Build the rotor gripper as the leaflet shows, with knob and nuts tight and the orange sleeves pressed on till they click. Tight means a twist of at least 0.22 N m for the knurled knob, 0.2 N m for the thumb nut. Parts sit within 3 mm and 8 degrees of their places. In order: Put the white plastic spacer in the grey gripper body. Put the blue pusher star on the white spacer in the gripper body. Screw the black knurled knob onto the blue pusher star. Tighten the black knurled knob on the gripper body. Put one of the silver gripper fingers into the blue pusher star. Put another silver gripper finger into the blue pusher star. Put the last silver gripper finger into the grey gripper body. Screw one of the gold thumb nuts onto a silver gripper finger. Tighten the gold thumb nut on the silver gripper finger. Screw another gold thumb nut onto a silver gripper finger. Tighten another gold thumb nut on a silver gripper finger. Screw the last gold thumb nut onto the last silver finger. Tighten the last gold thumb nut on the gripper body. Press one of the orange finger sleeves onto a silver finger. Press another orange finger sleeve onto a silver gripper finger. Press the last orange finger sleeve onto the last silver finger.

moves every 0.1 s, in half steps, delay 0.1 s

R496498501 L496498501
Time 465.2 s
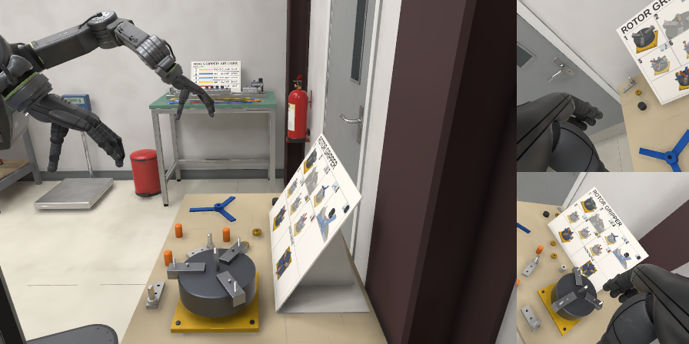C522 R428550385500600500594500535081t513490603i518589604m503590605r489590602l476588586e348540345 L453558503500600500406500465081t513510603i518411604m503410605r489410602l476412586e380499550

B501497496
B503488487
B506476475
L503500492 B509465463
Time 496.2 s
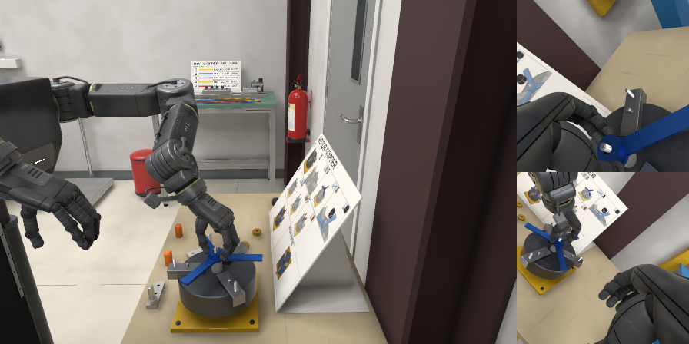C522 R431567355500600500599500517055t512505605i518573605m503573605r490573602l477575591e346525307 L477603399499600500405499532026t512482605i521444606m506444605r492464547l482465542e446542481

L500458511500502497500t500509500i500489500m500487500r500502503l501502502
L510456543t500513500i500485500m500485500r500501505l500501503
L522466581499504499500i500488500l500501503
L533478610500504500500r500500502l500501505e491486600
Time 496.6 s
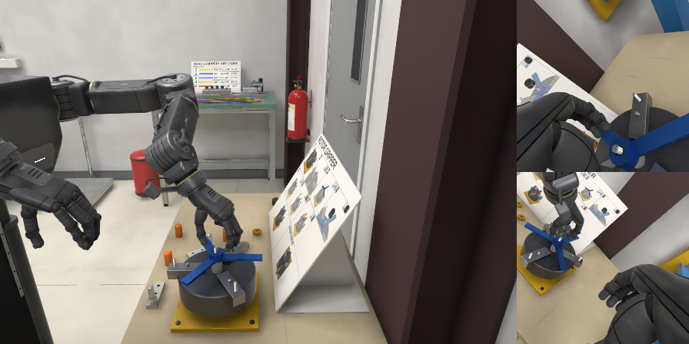C522 R431567355500600500599500517055t512505605i518573605m503573605r490573602l477575591e346525307 L478599400500600500405500532043t512489605i520434606m506433606r492466549l482466544e446538483

L537486622500506500500t500502500r500500502e484488607
L536492624e478494604
L536496624500504500500r500500502e473500601
L537496622500504500500l500500501e468504594
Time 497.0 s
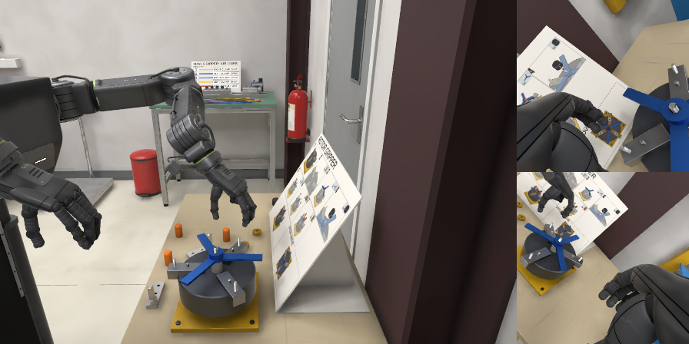C522 R431567355500600500599500517055t512505605i518573605m503573605r490573602l477575591e346525307 L485595421501600500406501535060t512497605i520425606m506425606r492466553l482467549e443536502

L537498622501504501500r500500502e463502591
L536498624501504501500e462504581
L536498624500504500500e459502576
L537496622500506500500
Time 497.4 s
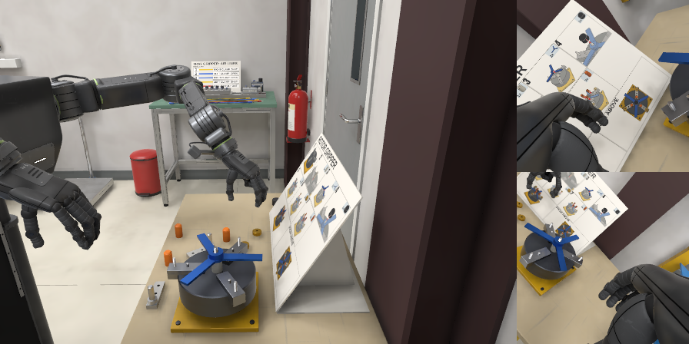C522 R431567355500600500599500517055t512505605i518573605m503573605r490573602l477575591e346525307 L491595443500600500407500538060t512497605i520425606m506425606r492466555l482467550e437537519

L537496622
L537496622500504500500
L536498621500504500500
L536496621500504500500
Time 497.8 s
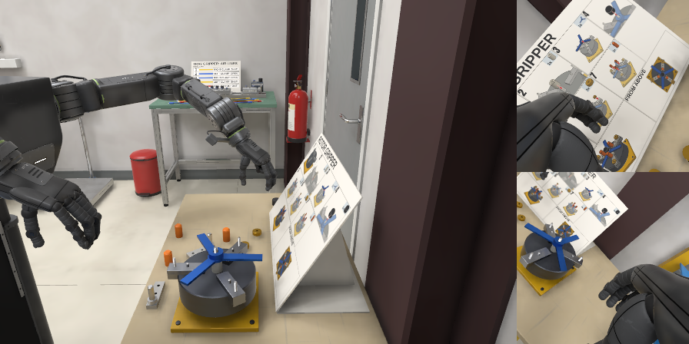C522 R431567355500600500599500517055t512505605i518573605m503573605r490573602l477575591e346525307 L498595465500600500409500541060t512497605i520425606m506425606r492466555l482467550e429538531

L536496621501504499500
L536498624501504499500e477506525
L536504624501504499500e480504519
L534516620500506500500
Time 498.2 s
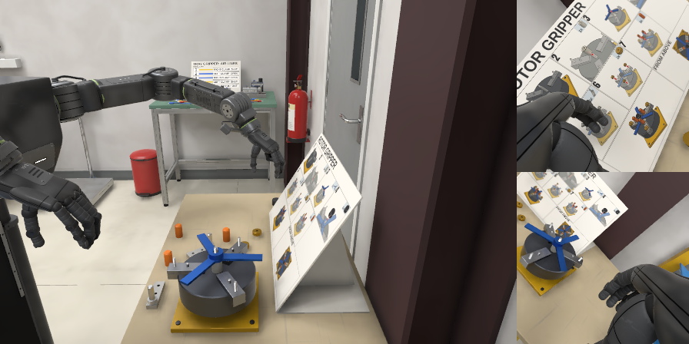C522 R431567355500600500599500517055t512505605i518573605m503573605r490573602l477575591e346525307 L505594486500600500410500543060t512497605i520425606m506425606r492466555l482467550e423540538

L533534612500506500500
L529560597501506499500
L522582578501506499500
L515600553501506499500
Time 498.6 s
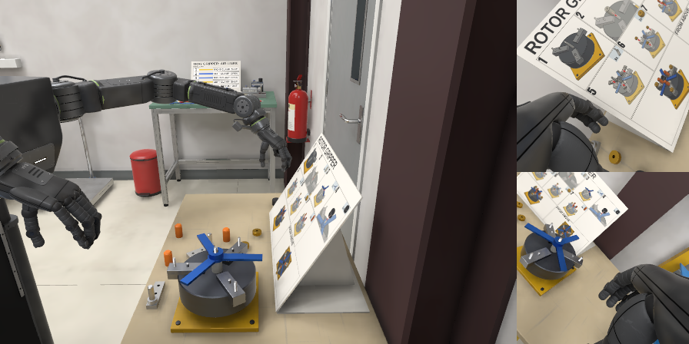C522 R431567355500600500599500517055t512505605i518573605m503573605r490573602l477575591e346525307 L511600507500600499411500547060t512497605i520425606m506425606r492466555l482467550e421543540

L508608531
L503596514501504499500
L499576504
L496544499
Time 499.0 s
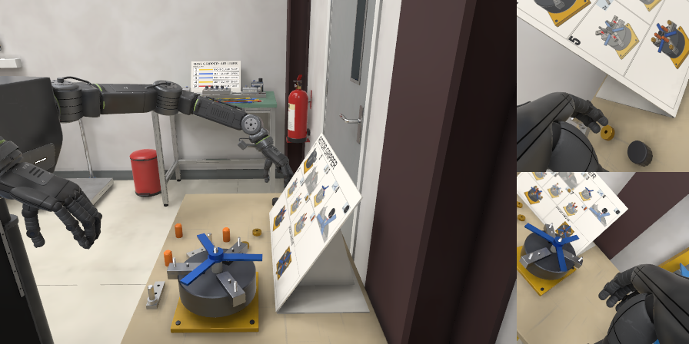C522 R431567356500600500599500517055t512505605i518573605m503573605r490573602l477575591e346525307 L514616514499600499413500549060t512497605i520425606m506425606r492466555l482467550e424551536

L496520499
hold
hold
hold
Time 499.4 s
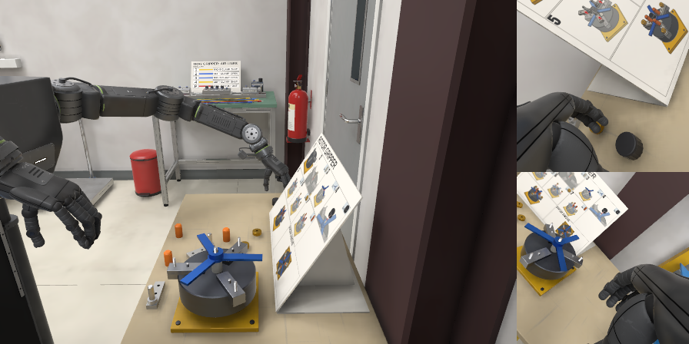C522 R431567355500600500599500517055t512505605i518573605m503573605r490573602l477575591e346525307 L513624514500600500413500550060t512497605i520425606m506425606r492466555l482467550e425554535

hold
L499496499
L499496496
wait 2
L497498497
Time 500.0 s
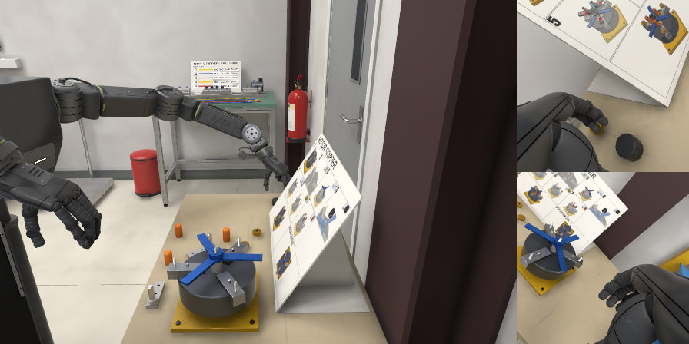C522 R431567355500600500599500517055t512505605i518573605m503573605r490573602l477575591e346525307 L514624514500600500413500550060t512497605i520425606m506425606r492466555l482467550e425554535

hold
hold
L497506494t500499500i500501500m500502500e507500493
L496516487t500496500i500503500m500505500e507502490
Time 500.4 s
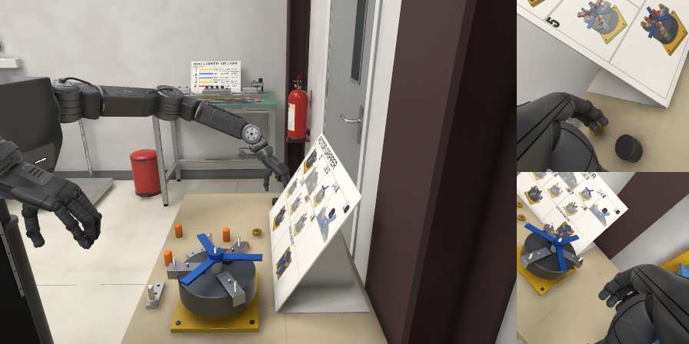C522 R431567355500600500599500517055t512505605i518573605m503573605r490573602l477575591e346525307 L514624513500600500413500550060t512497605i520425606m506425606r492466555l482467550e425554535

L496526484e510508487
L496532487t500497500i500503500m500505500
L497530491t500497500i500504500m500505500
L499524496t500497500i500504500m500506500
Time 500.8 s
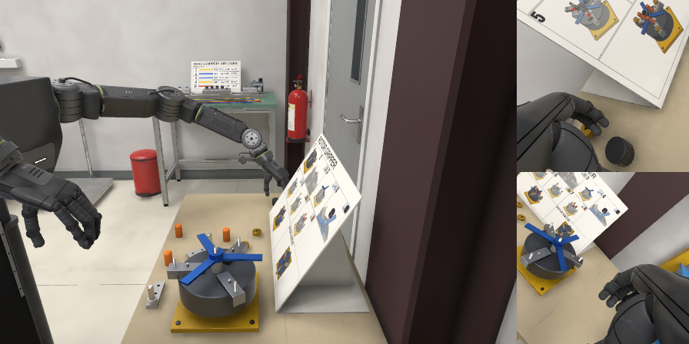C522 R431567355500600500599500517055t512505605i518573605m503573605r490573602l477575591e346525307 L513628511500600500413500550052t512494605i520428606m506430606r492466555l482467550e426555533

L499514499t500496500i500504500m500506500
Li500504500m500506500
Lt500496500i500505500m500506500
Lt500496500i500505500m500506500
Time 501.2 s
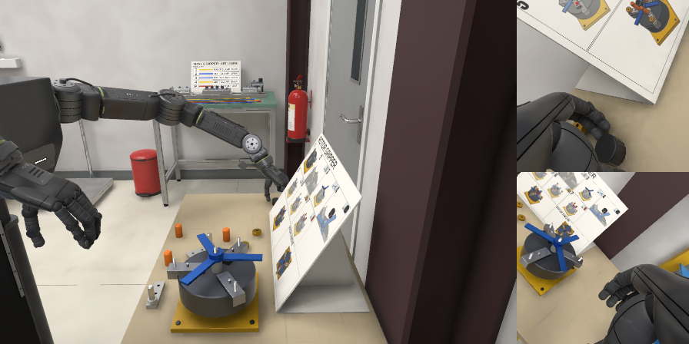C522 R431567355500600500599500517055t512505605i518573605m503573605r490573602l477575591e346525307 L513632511500600500413500550042t512490605i520433606m506438606r492466555l482467550e427557532

Lt500496500i500506500m500506500
Lt500495500i500506500m500506500
Lt500495500i500506500m500506500
Lt500494500i500507500m500506500
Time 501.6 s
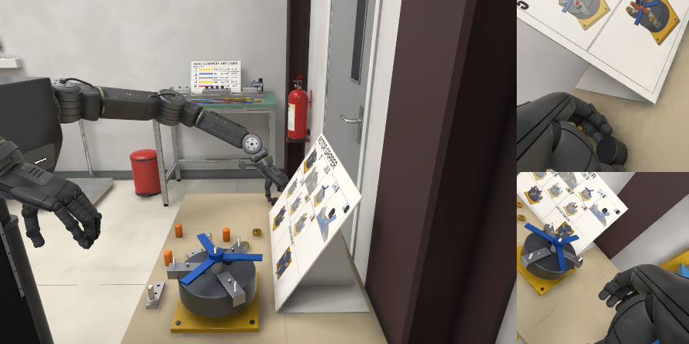C522 R431567355500600500599500517055t512505605i518573605m503573605r490573602l477575591e346525307 L513632511500600500413500550030t513485605i520440606m506445606r492466555l482467550e427557532

Lt500499500i500507500m500501499
Li500507500
Lt500495499i500502499m500504498
Lt501487498i499503498m499507498r500500499l501500499
